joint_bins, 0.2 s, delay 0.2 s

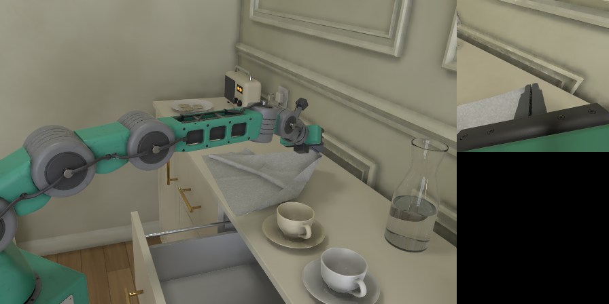R joints 30 65 9 26 -12 22 -22, 860 -396 962, 81 -26 -52, -12 -95 30, 2. Torso joints 461. Camera -287 -602 1418, 84 37 -39, 42 -91 4

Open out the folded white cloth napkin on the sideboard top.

128 128 128 128 128 128 128 12 128
